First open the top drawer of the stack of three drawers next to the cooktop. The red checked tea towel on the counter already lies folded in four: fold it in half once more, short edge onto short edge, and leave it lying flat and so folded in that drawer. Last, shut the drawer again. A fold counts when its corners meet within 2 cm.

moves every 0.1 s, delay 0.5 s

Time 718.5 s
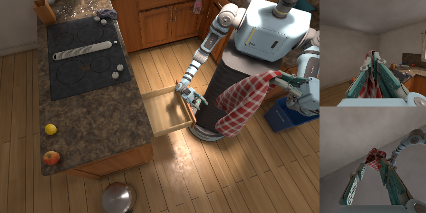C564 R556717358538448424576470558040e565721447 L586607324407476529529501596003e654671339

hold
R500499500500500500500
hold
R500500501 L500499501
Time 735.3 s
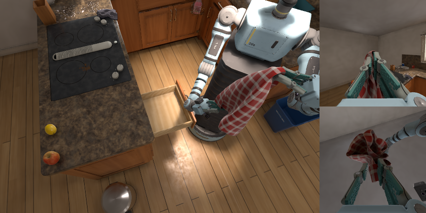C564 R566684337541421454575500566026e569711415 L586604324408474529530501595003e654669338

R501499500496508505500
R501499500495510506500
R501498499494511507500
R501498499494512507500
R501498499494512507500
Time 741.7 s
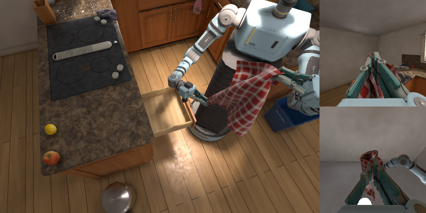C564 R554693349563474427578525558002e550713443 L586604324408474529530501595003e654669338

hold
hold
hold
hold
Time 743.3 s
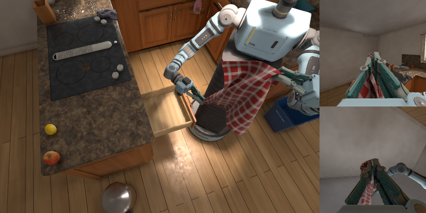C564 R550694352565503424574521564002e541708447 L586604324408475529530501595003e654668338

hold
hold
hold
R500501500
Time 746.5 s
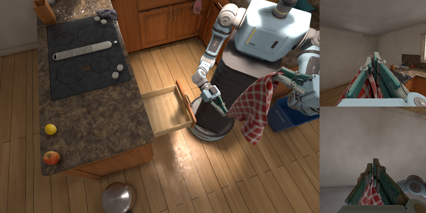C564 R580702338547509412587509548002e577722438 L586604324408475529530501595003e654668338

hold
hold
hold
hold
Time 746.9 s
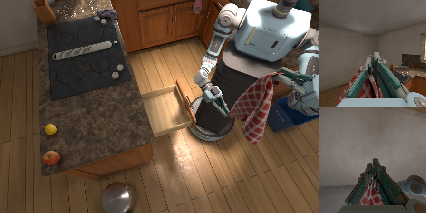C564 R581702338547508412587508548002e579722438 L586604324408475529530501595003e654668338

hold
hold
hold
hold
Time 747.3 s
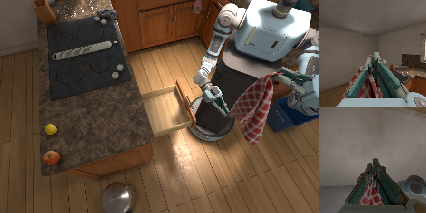C564 R581702338547508412587508548002e579722438 L586604324408475529530501595003e654668338

hold
hold
hold
hold
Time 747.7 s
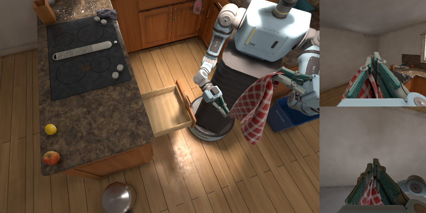C564 R581702338547508412587508548002e579722438 L586604324408475529530501595003e654668338

hold
hold
hold
hold
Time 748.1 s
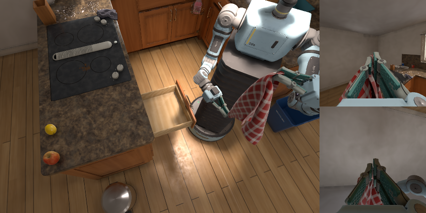C564 R581702338547508412587508548002e579722438 L586604324408475529530501595003e654668338

R496498502499499499500
R491494505497498499500
R489492506496498499500
R488491505496498498500
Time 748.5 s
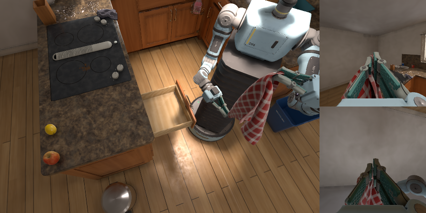C564 R581702338547508412587508548002e579722438 L586604324408475529530501595003e654668338

R489490504496497498500
R491491504497498498500
R495495503498499498500
R499498501
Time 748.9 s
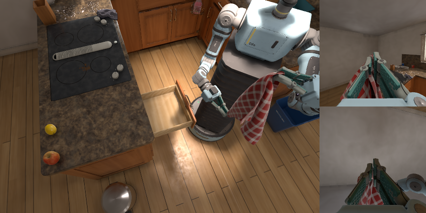C564 R579701339548507413587508549002e576722439 L586604324408475529530501595003e654668338

hold
hold
hold
hold
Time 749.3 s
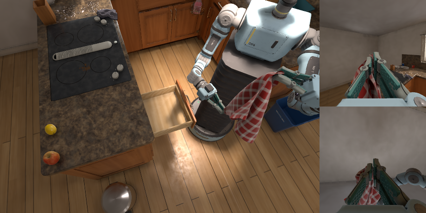C564 R574697341551501414585509551002e568720441 L586604324408474529530501595003e654669338

R500500500500500500530
hold
R500500500499500500500
hold
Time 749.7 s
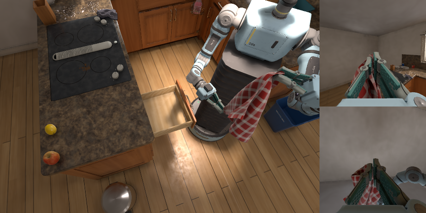C564 R574696341552500414585508551002e567720441 L586604324408474529530501595003e654669338

R500501501499500499500
hold
R500501500499500500500
hold
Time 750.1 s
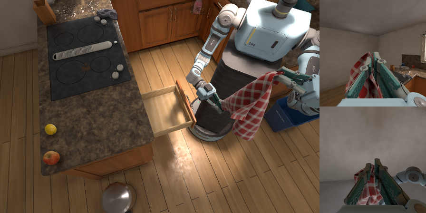C564 R574696341552500414585508551016e567720441 L586604324408474529530501595003e654669338

R500500501
R500500501
hold
R500501500499500499500
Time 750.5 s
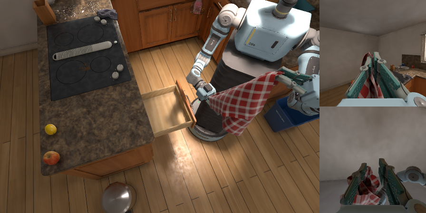C564 R574697341552498414585508551032e568721441 L586604324408474529530501595003e654669338

hold
R500501501500500500500
hold
hold
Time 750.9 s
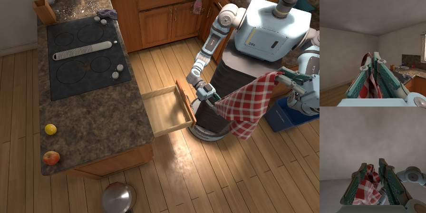C564 R574697341552498414585509551032e568721442 L586604324408474529530501595003e654669338

R500500500
R500501500
R500501500499500500500
R500502501498499499500
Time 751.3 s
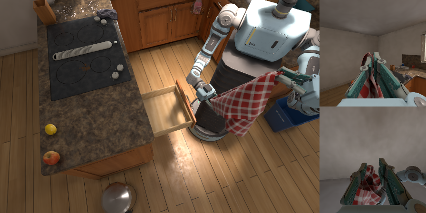C564 R574697341552497414585509551032e568721442 L586604324408474529530501595003e654669338

R500503501497499497500
R499506502493498495500
R497509503490497494500
R496510504489497493500
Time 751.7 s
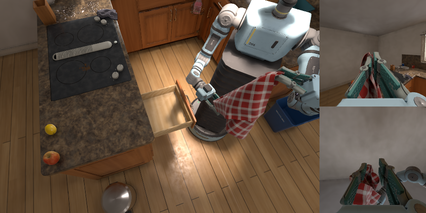C564 R574698341552497414585509551032e568721442 L586604324408474529530501595003e654669338

R496511503489498493500
R496511503490498493500
R497509503491498494500
R498505502
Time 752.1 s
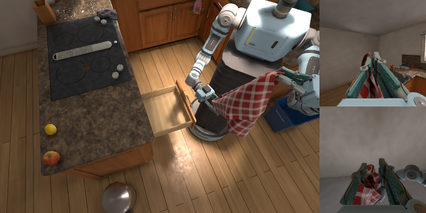C564 R574699342553490416585508552032e568721443 L586604324408474529530501595003e654669338

hold
hold
R500500500500500500500
hold
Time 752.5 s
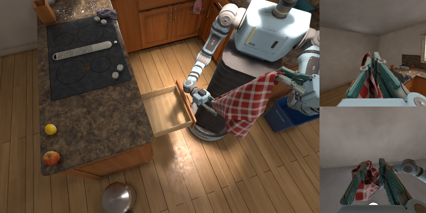C564 R572704343554471421584508554032e569721442 L586604324408474529530501595003e654669338

hold
hold
hold
hold
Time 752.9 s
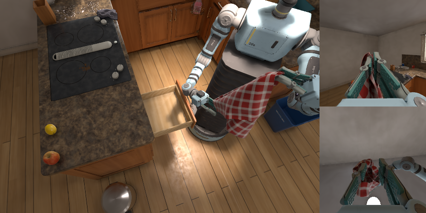C564 R571705343554466423583508555032e569721441 L586604324408474529530501595003e654669338

hold
hold
hold
hold
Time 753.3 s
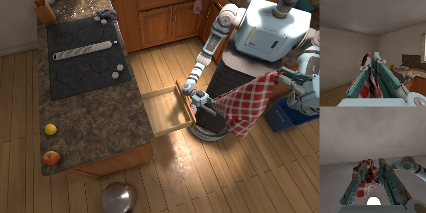C564 R571705343554466423583508555032e569721441 L586604324408474529530501595003e654669338

hold
hold
hold
hold
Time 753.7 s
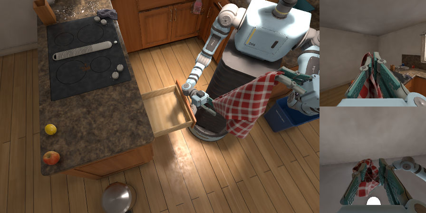C564 R571705343554466423583508555032e569721441 L586604324408474529530501595003e654669338

hold
hold
hold
hold
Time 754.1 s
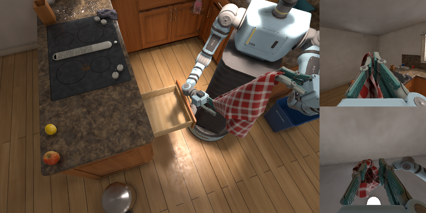C564 R571705343554466423583508555032e569721441 L586604324408474529530501595003e654669338

hold
hold
hold
R500499501499500500494
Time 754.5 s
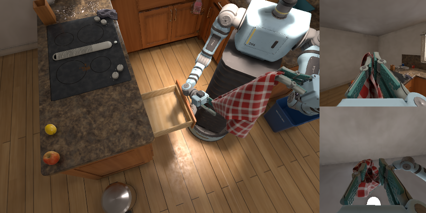C564 R571705343554466423583508555032e569721441 L586604324408474529530501595003e654669338

R495495500496500499500
R490490499492500497500
R487487499489500496500
R487487499488501496500
R487486498487501496500
R489486497487501496500
R492488497489501497500
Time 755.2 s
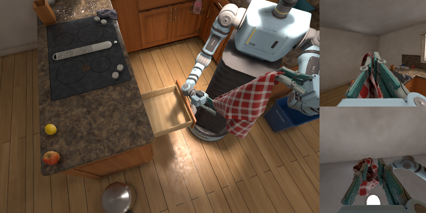C564 R570704343554462425583509555026e569721440 L586604324408474529530501595003e654669338

R495490497492501497500
R498491496495501498500
R500492496497501499500
R502493495497501500500
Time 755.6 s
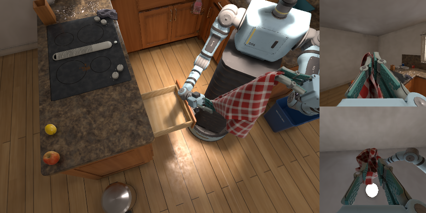C564 R564698343551446433584514552026e566718434 L586604324408474529530501595003e654669338

R503494495497501500500
R504494495498501500500
R505494495498501500500
R505494495498501499500
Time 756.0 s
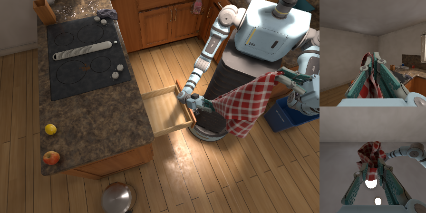C564 R562694341548437439585517549026e565716427 L586604324408474529530501595003e654669338

R504495495498501499500
R502497497
R501498499
hold
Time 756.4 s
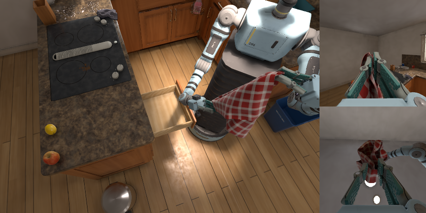C564 R563691339547435441586519548026e566715425 L586604324408474529530501595003e654669338

R500500501
hold
hold
hold
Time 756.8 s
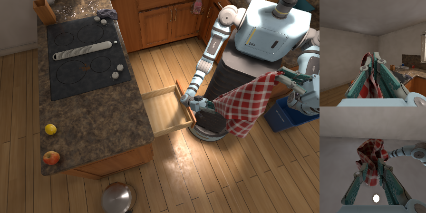C564 R565690337546433442587519546026e567715422 L586604324408474529530501595003e654669338

hold
R501498499
R502497498
R502497498
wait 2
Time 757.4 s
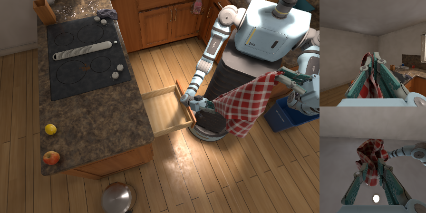C564 R565689337546433442587519546026e567715423 L586604324408474529530501595003e654669338

hold
R500500500500500500490
R500500500500500500490
R500500501500500500490
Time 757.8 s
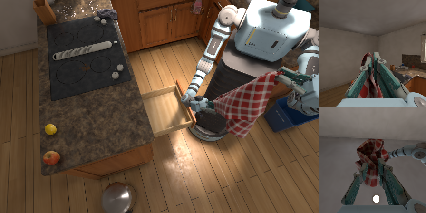C564 R565689336546433442587519546026e568715422 L586604324408474529530501595003e654669338

R500500501500500500492
R500500500500500500493
hold
R501500500500500500495
hold
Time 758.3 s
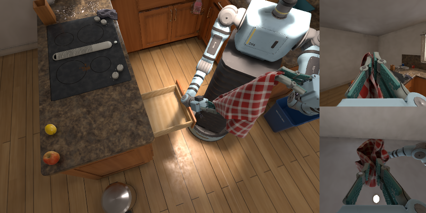C564 R565689336546433442587519546015e568715422 L586604324408474529530501595003e654669338

hold
R500499501
hold
hold
